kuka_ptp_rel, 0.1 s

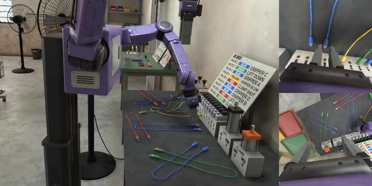R joints 170 32 42 105 4 -108 78, 391 -164 459, 0 0 -100, 0 100 0, 94. L joints 106 32 47 106 -89 -60 103, 508 147 50, 27 4 -96, -12 99 1, 23. Torso joints 833. Base. Camera 305 -1079 541, -6 95 -30, 100 8 5

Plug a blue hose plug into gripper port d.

L: PTP_REL {A1 -0.06, A2 -0.04, A3 -0.04, A4 -0.03, A5 -0.25, A6 0.22, A7 -0.07}
